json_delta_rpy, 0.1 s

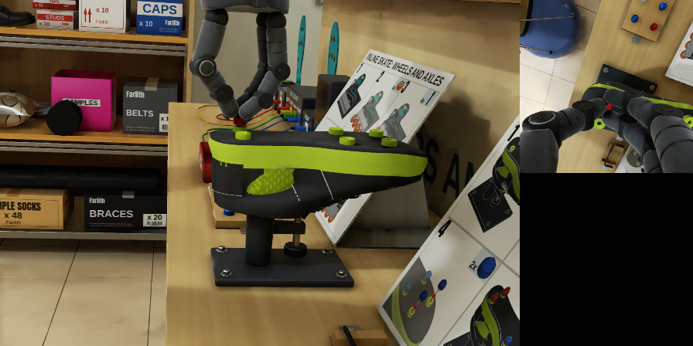R 564 -123 222, 0 0 -100, 96 29 0, 0, tips 0 -12 175, 15 7 177, -15 5 177. Base. Camera 473 -968 359, 14 96 -26, 99 -13 7

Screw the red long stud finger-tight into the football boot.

{"arm": {"grip": 0.03, "thumb": {"thumb_x": 0.0, "thumb_y": -0.9, "thumb_z": 0.1}, "index": {"index_x": 0.0, "index_y": 1.2, "index_z": 0.1}, "middle": {"middle_x": 0.0, "middle_y": 1.4, "middle_z": 0.1}}}
